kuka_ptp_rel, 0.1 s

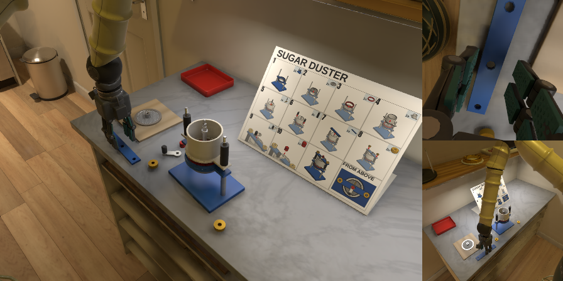R joints 124 14 18 123 -83 -23 22, 577 -149 46, 0 0 -100, 86 -51 0, 44. Torso joints 774. Base. Camera -46 -655 680, 72 25 -65, 33 -94 0

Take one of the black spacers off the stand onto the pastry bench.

PTP_REL {A1 1.96, A2 1.89, A3 0.38, A4 0.94, A5 1.94, A6 -1.73, A7 -2.61}
SET_torso({t1 2.1})
